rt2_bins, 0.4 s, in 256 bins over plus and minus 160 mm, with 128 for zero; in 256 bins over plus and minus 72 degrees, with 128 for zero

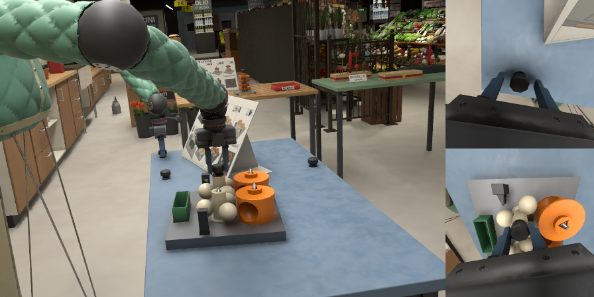R 676 55 953, -1 0 -100, 94 33 0, 36. L 349 629 844, 0 0 -100, 24 -97 0, 62. Base. Camera 870 -1137 1354, -14 95 -27, 99 12 -8

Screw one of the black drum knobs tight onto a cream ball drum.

0 128 128 128 128 127 128 111 128 128 128 128 128 128 203 128 128 128
